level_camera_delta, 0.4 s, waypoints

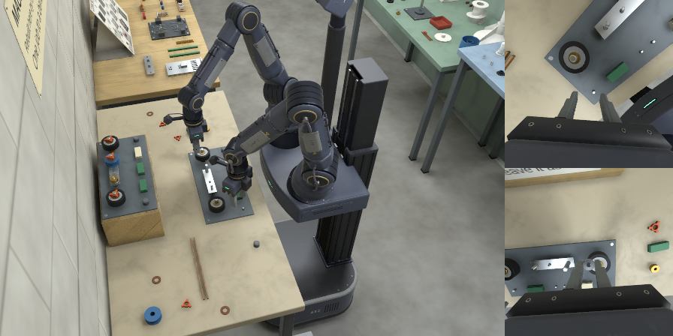R -204 1205 1285, 0 100 0, -26 0 97, 21. L -47 1233 1063, 0 100 1, 54 -1 84, 41. Camera 1304, 0 71 70, 100 0 0

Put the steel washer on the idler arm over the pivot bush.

R549502388500500500479 L539506415500457500500
